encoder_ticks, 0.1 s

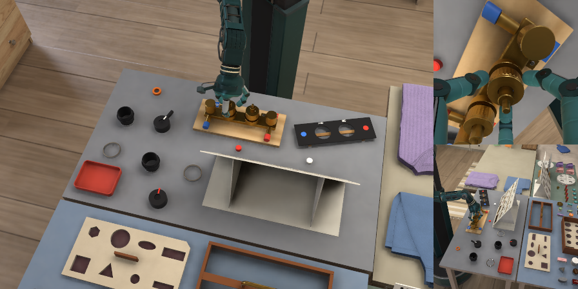R joints -55 -18 114 -13 -58 -160, 246 202 78, 0 -1 -100, -78 -62 1, 48, tips 0 -33 153, 28 16 152, -28 16 153. Torso joints 838. Base. Camera 807 928 1321, -30 -43 -85, -79 61 -3
1420,1849,3339,1904,1385,224,48,0,-33,153,28,16,152,-28,16,153,838,0,0,2048

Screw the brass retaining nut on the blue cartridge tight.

1424,1845,3342,1916,1395,200,49,0,-33,152,28,17,152,-28,16,152,838,0,0,2048
